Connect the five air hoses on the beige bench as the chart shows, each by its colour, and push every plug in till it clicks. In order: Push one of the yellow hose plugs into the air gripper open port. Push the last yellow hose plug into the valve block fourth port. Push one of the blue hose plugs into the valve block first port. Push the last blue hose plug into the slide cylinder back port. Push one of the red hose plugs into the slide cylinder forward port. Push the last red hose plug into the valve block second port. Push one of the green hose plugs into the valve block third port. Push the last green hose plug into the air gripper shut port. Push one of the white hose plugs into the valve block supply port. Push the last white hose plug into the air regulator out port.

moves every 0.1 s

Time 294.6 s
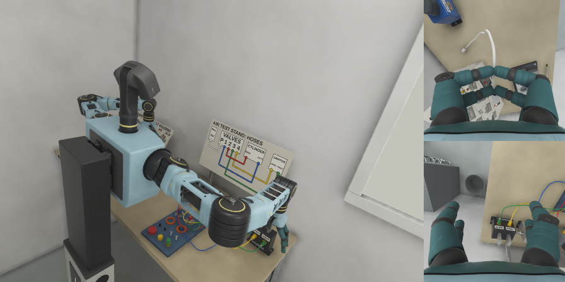C524 R579666418499600500413500550112t519434631i519566631m481566631r481434631e528604362 L433654561499600505410501456000t519506610i519492610m481493610r481507610e358609550

L503474500502525501500
L503474499501525501500
L503474499502525501500
L504474498502526501500e507490504
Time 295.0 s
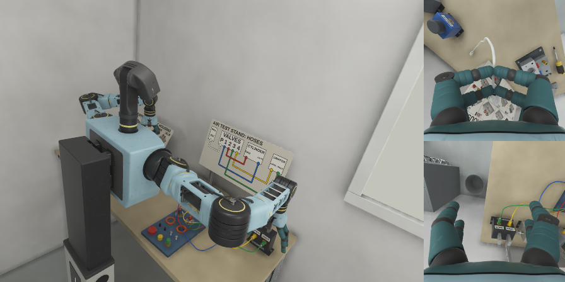C524 R579666418499600500413500550112t519434631i519566631m481566631r481434631e528604362 L434646562500600506402501482000t519506610i519492610m481493610r481507610e360608552

L503474497502525501500m500506496
L504474497501525501500
L503478497501521501500
L502483497501517501500
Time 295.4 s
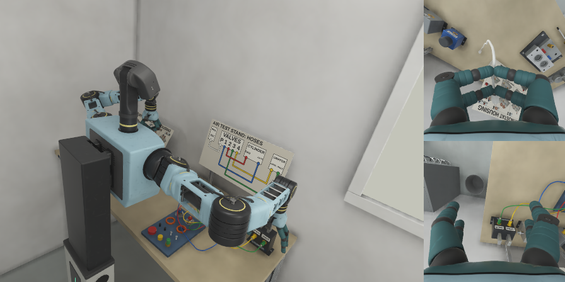C524 R579666418499600500413500550112t519434631i519566631m481566631r481434631e528603362 L436638561501600508400500508000t519506610i519492610m481493610r481507610e362605553

L501489498501511500500i500506496r500495496
Lt500497497i500505497m500504497r500496497
hold
hold
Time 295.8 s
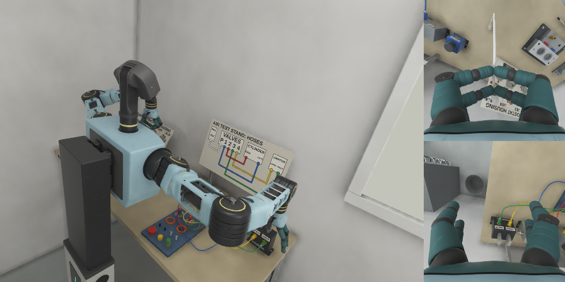C524 R579666418499600500413499550112t519434631i519566631m481566631r481434631e528603362 L436636561502600509402500517000t519506610i519492610m481493610r481507610e363604553

hold
hold
hold
hold
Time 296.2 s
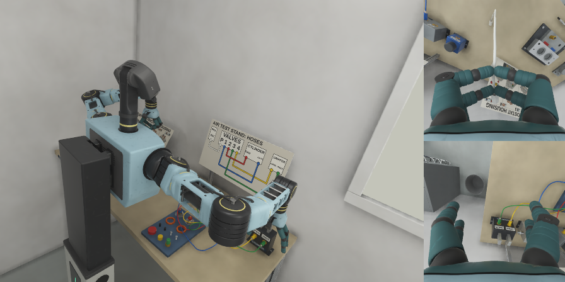C524 R579666418499600500413499550112t519434631i519566631m481566631r481434631e528603362 L436635561502600509402500517000t519506610i519492610m481493610r481507610e363604553

hold
hold
hold
hold
hold
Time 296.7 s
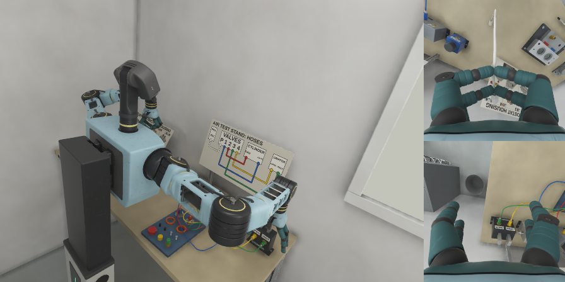C524 R579666418499600500413499550112t519434631i519566631m481566631r481434631e528603362 L436636561502600509402500517000t519506610i519492610m481493610r481507610e363604553

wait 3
L506503495500503500500
L515507490500507500500
L528513482501512500500
L538517476501517500500
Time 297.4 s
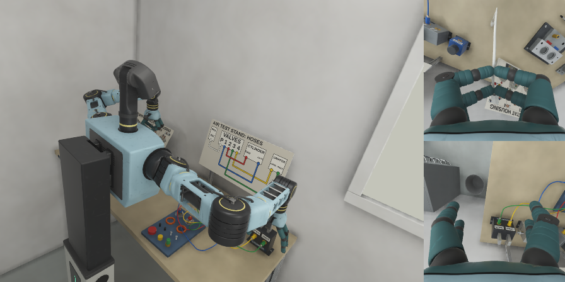C524 R579666418499600500413500550112t519434631i519566631m481566631r481434631e528603362 L440637558502600509403500523000t519506610i519492610m481493610r481507610e366604555

L544522472501520499500
L546525470501521499500
L545528468500521499500m500505497e542497516
L543531467500520499500t500496497m500505496
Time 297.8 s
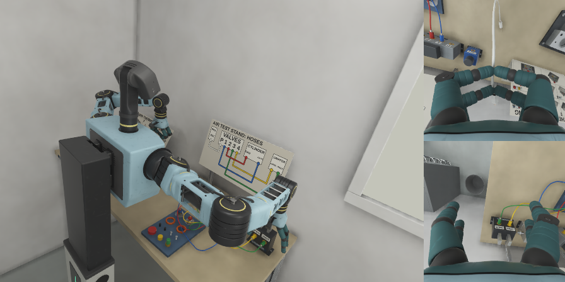C524 R579666418499600500413500550112t519434631i519566631m481566631r481434631e528603362 L454644550503599509410499543000t519506610i519492610m481493610r481507610e378603560

L541533467500517499500i500506496r500495496
L539535467500513499500t500495497m500506496
L538536467499510499500r500494496
L537538468499508499500
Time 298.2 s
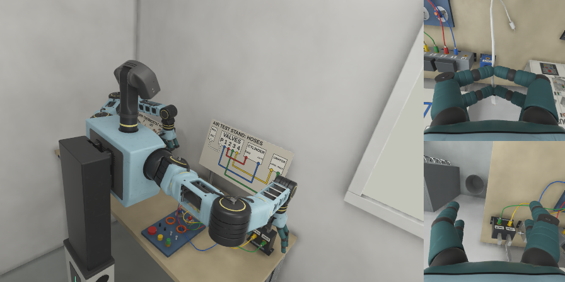C524 R579666418499600500413500550112t519434631i519566631m481566631r481434631e528603362 L466655539505600509417499556000t519506610i519492610m481493610r481507610e393604563

L535540468499508499500
L534542470499508499500e546514500
L531545472499508499500
L529548474499507499500
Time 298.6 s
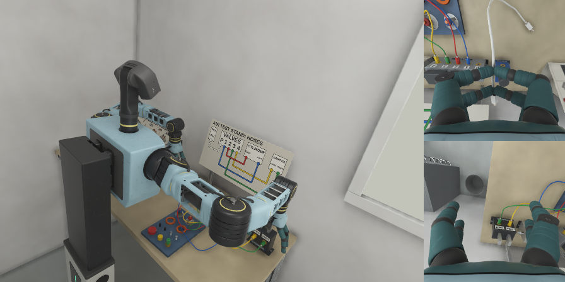C524 R580666418499600500413500550112t519434631i519566631m481566631r481434631e528603362 L477668530505600507422499563000t519506610i519492610m481493610r481507610e408608563

L524551477499507500500
L520555479498506500500
L515558483498506500500
L511560486498505500500e522528491
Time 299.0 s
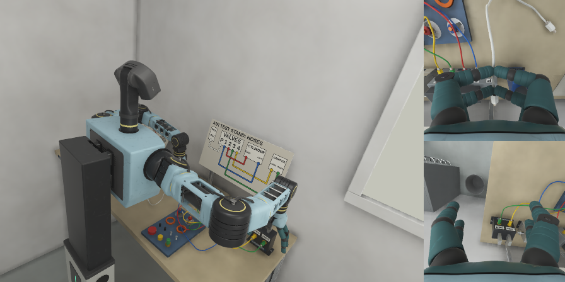C524 R580666418499600500413500550112t519434631i519566631m481566631r481434631e528604362 L485684523504600505427499568000t519506610i519492610m481493610r481507610e419616561

L507561491499504500500
L503561495499503500500
L501554499
L499544501
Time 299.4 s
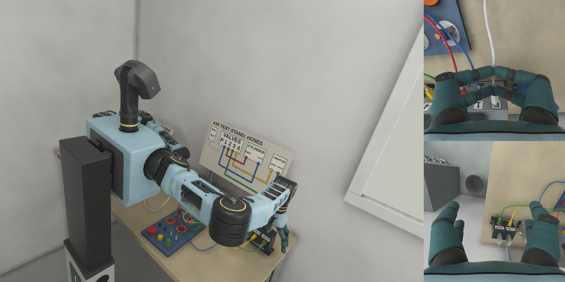C524 R579666417499600500413499550112t519434631i519566631m481566631r481434631e528603362 L487702520503600504429499571000t519506610i519492610m481493610r481507610e424625558

L499528502
hold
hold
Lt500496497i500505497m500505497r500496497
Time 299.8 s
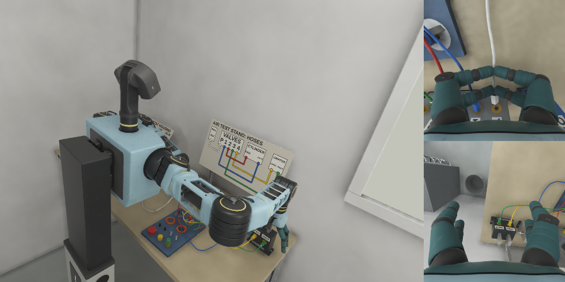C524 R579666418499600500413499550112t519434631i519566631m481566631r481434631e528603362 L487709520503600504430500571000t519506610i519492610m481493610r481507610e424628557

Lm500504497
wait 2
L499499501501499499500
L500499502502498498500
L501499504503498497500
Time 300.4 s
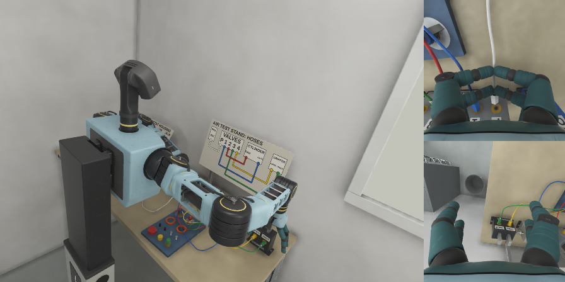C524 R579666418499600500413499550112t519434631i519566631m481566631r481434631e528603362 L487709521504600504429500570000t519506610i519492610m481493610r481507610e424628557

L501500504503498497500
L500500503503498498500
hold
hold
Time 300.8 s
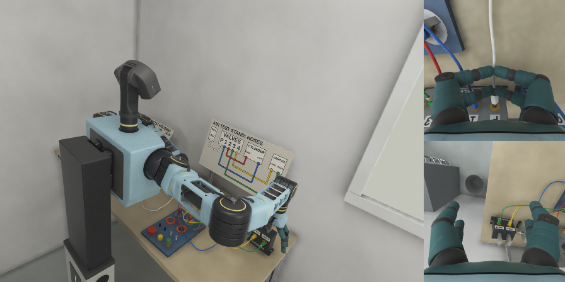C524 R579666418499600500413499550112t519434631i519566631m481566631r481434631e528603362 L488709522507600507427500569000t519506610i519492610m481493610r481507610e424628557

L499499500
hold
hold
L500499501
hold
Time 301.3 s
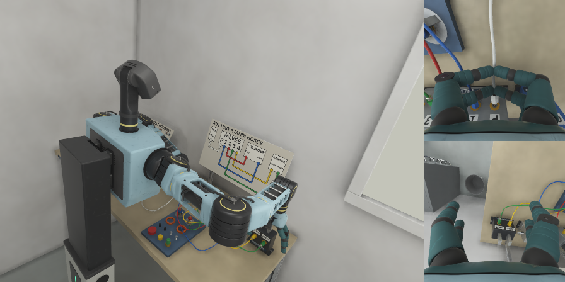C524 R579666418499600500413499550112t519434631i519566631m481566631r481434631e528603362 L488709522507599508427499569000t519506610i519492610m481493610r481507610e424628557

L501499502
L501499502
L501499503
L501500503
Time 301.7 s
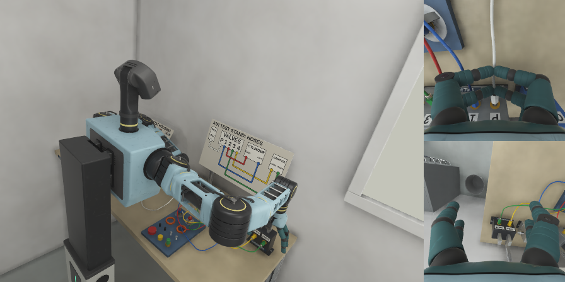C524 R579666418499600500413499550112t519434631i519566631m481566631r481434631e528603362 L489709523507599508427499569000t519506610i519492610m481493610r481507610e424628557

L501500503
L501500503
L501499503
L501499503
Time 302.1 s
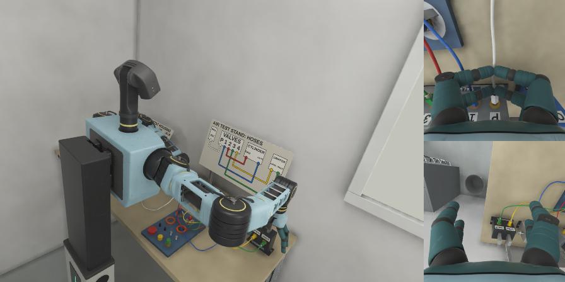C524 R579666417499600500413499550112t519434631i519566631m481566631r481434631e528603362 L489709523507599508427499569000t519506610i519492610m481493610r481507610e424628557

L501499503
hold
Lm500505496
Li500506496r500495496
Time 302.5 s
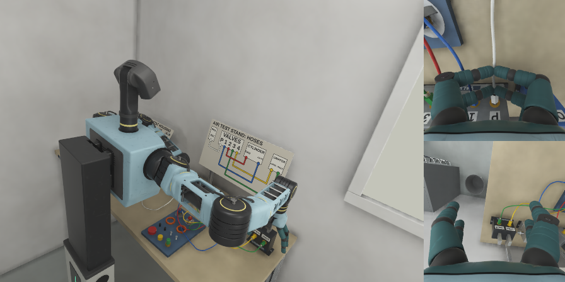C524 R579666417499600500413499550112t519434631i519566631m481566631r481434631e528603362 L489709524507599508427499569000t519506610i519492610m481493610r481507610e424628557

Lm500506496
hold
Lt500495496i500507495m500507495r500494495
L500500501t500493495i500510493m500509493r500491493
L501500502
L501500503m500509493
hold
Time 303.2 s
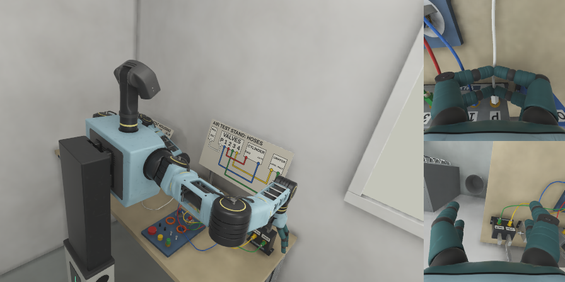C524 R579666417499600500413499550112t519434631i519566631m481566631r481434631e528603362 L490709524507599508427499569000t519505610i519493610m481494609r481506609e425628557

L502500504
L502500505
L503500505
L503500505
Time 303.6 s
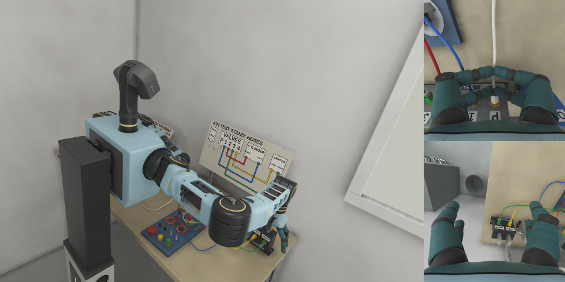C524 R579666417499600500413499550112t519434631i519566631m481566631r481434631e528603362 L490709524507599508427499569000t519505610i519493610m481494609r481506609e425628557

L503500506
L503500506
L504500507
hold
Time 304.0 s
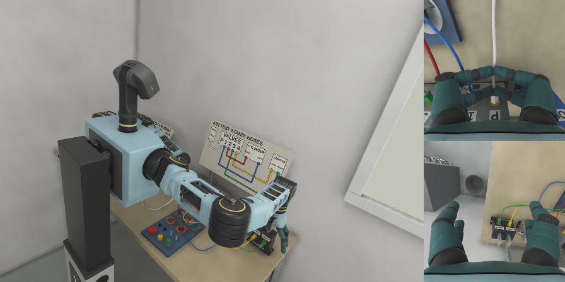C524 R579666417499600500413499550112t519434631i519566631m481566631r481434631e528603362 L491709525507599508427499569000t519505610i519493610m481494609r481506609e425628557

L504500506
hold
L503499506
hold
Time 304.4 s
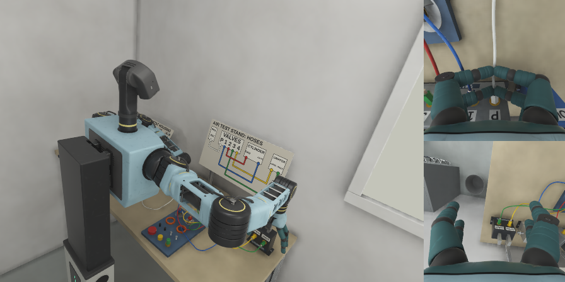C524 R579666417499600500413499550112t519434631i519566631m481566631r481434631e528603362 L491710525507599508427499569000t519505610i519493610m481494609r481506609e425628556

R500500502
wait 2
L502500504
L501499503
L500499501e502496501
L499499500
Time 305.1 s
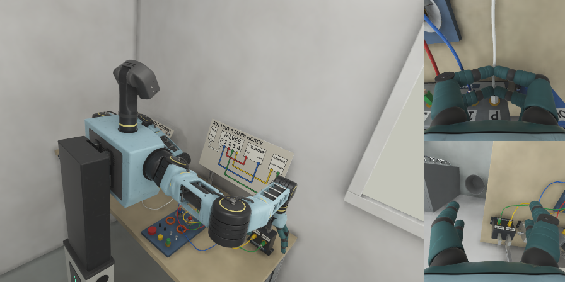C524 R579666417499600500413499550112t519434631i519566631m481566631r481434631e528603362 L491710525507599508427499569000t519505610i519493610m481494609r481506609e425628557

L498499499
L497499498
hold
L497499499
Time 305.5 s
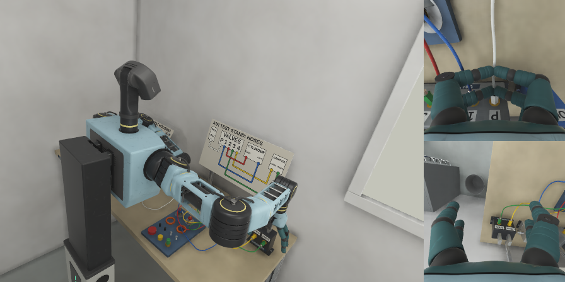C524 R580666418499600500413499550112t519434631i519566631m481566631r481434631e528604362 L491710525507599508427499569000t519505610i519493610m481494609r481506609e425627557

Li500509494m500508495r500493495
Lt500496497i500507496m500505497r500495497
Li500506496r500496497
hold
Lt500496497m500505497
Lt500500498i500502497m500501498r500500498
Lt500508499i500494499m500493499r500507499
Lt500510498i500489499m500488499r500512499
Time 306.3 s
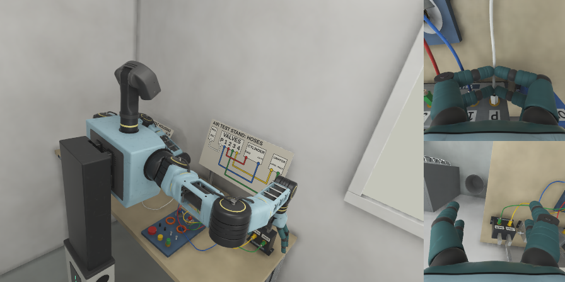C524 R580666418499600500413499550112t519434631i519566631m481566631r481434631e528604362 L490709525507599508427499569000t519508609i519491609m481492610r481508609e425627557

Lt500512500i500489500m500488500r500511500
Lt500507500m500492500
Li500497500m500497500
Lr500501500
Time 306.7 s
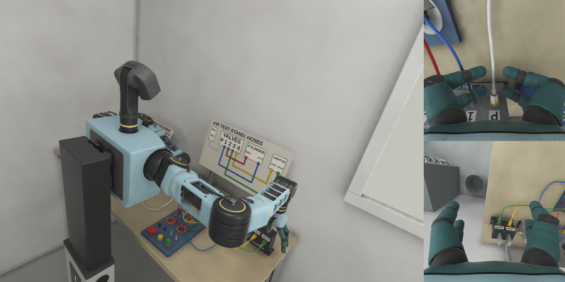C524 R579666418499600500413499550112t519434631i519566631m481566631r481434631e528604362 L490709525507599508427499569022t519519609i519481609m481481609r481519609e425627557

hold
hold
L498490499
L498479500499499500500
L493468502498495501500
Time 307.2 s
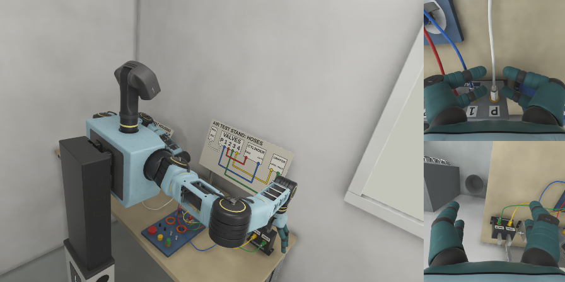C524 R579666418499600500413499550112t519434631i519566631m481566631r481434631e528604362 L490706525507599507427500568022t519519609i519481609m481481609r481519609e425626557

L486462505496490503500
L473465508494485504500
L460472512493482505500
L448485513494481504500
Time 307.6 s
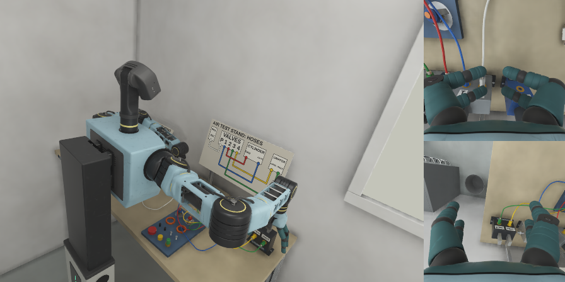C524 R580666418499600500413499550112t519434631i519566631m481566631r481434631e528604362 L482696527502600503418500557022t519519609i519481609m481481609r481519609e418622561

L440496513496481503500e444494509
L435506511498481502500
L433512509499482501500
L434517505499482501500
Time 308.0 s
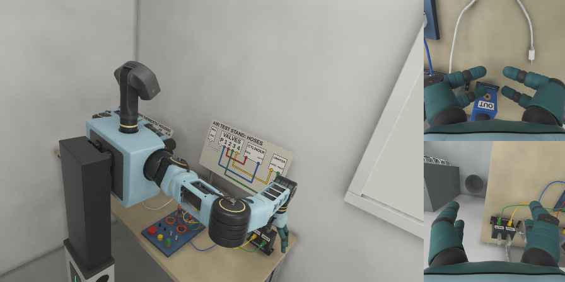C524 R579666418499600500413499550112t519434631i519566631m481566631r481434631e528604362 L463697532501600500408501540022t519519609i519481609m481481609r481519609e399621563

L436522502499483501500
L441530497500483501500
L448536494500484501500
L460537492500487501500
